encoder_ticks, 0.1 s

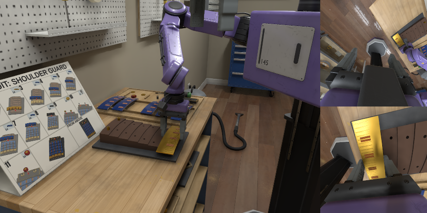R joints 107 34 52 113 73 69 3, 428 -124 49, 1 -1 -100, 78 -62 1, 56. L joints 165 7 22 85 19 -102 53, 484 158 434, 0 0 -100, 0 -100 0, 94. Torso joints 738. Base. Camera 762 610 462, -34 -87 -36, -93 36 1
3265,2436,2637,3335,2881,2833,2086,56,3931,2133,2300,3012,2269,890,2649,94,738,0,0,2048

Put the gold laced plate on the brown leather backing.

3262,2436,2636,3332,2883,2831,2083,70,3927,2131,2300,3008,2270,888,2650,94,738,0,0,2048
